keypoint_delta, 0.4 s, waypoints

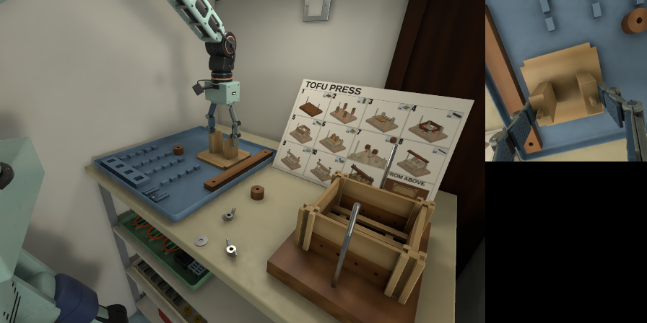R -60 300 753, 0 100 1, -77 0 63, 93. Base. Camera 382, 1 46 89, 100 -2 0

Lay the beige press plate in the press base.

R502442497489500506512500492 B500500500
